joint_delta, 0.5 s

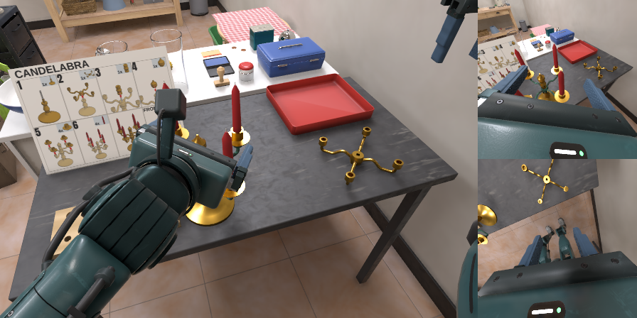R joints 133 60 -114 112 -66 96 -112, 390 -279 397, 0 0 -100, -34 -94 0, 60. L joints 47 80 -52 139 46 -28 21, 441 168 355, 72 -60 -34, -69 -67 -28, 110. Torso joints 481. Base. Camera 131 268 635, 64 -30 -71, -46 -89 -3

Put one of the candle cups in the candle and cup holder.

L484524489509595396590500
